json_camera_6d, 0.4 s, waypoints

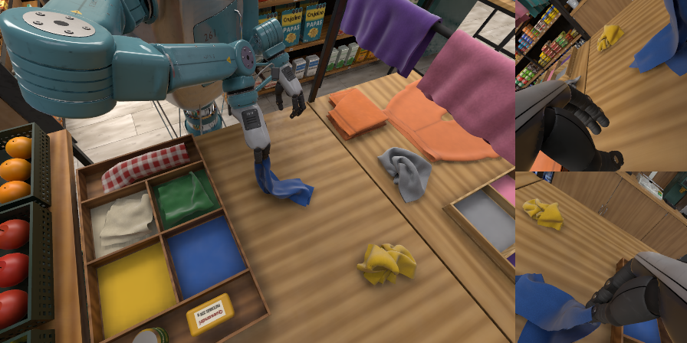R 10 -39 577, 10 51 86, 22 83 -51, 0, tips 14 41 126, 22 49 125, 4 47 126. L 96 -199 753, 2 58 81, -71 -56 43, 36, tips 15 -21 124, 21 -72 125, 4 -72 125. Base. Camera 1379, 4 -53 -85
{"right": {"position": [0.010, -0.039, 0.577], "rotation": [0.970, -0.243, 0.033, 0.225, 0.828, -0.514], "gripper": 0.000, "thumb": [0.014, 0.041, 0.126], "index": [0.022, 0.049, 0.125], "middle": [0.004, 0.047, 0.126]}, "left": {"position": [0.096, -0.199, 0.753], "rotation": [-0.706, 0.585, -0.399, -0.708, -0.563, 0.427], "gripper": 0.036, "thumb": [0.015, -0.021, 0.124], "index": [0.021, -0.072, 0.125], "middle": [0.004, -0.072, 0.125]}, "base": [0.000, 0.000, 0.000]}

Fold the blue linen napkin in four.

{"right": {"position": [0.011, -0.038, 0.578], "rotation": [0.969, -0.243, 0.033, 0.225, 0.828, -0.514], "gripper": 0.000, "thumb": [0.018, 0.072, 0.112], "index": [0.018, 0.029, 0.116], "middle": [0.005, 0.037, 0.120]}, "left": {"position": [0.096, -0.199, 0.754], "rotation": [-0.706, 0.585, -0.399, -0.708, -0.563, 0.427], "gripper": 0.036, "thumb": [0.016, -0.021, 0.124], "index": [0.021, -0.072, 0.125], "middle": [0.004, -0.072, 0.125]}, "base": [0.000, 0.000, 0.000]}
